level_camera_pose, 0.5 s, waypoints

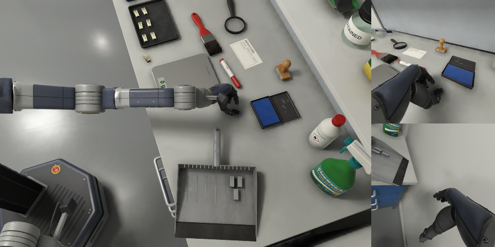R -218 806 -11, 0 100 0, 89 0 -45, 96, tips 15 -12 123, 21 106 124, 4 106 125, -13 107 122, -28 104 102. L 143 950 487, 52 82 -24, -41 0 -91, 18, tips 15 -24 125, 15 -70 125, 6 -43 74, -10 -40 66, -21 -39 60. Camera 979, -2 91 41, 100 2 0
R446701247500600500589500455096t500500500i500500500m500500500r500500500l500500500 L536738372552582476459500409018t500500500i500500500m500500500r500500500l500500500

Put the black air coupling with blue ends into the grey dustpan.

R445701247 L537741371552582477459500409018i500501500r500500499l500500499
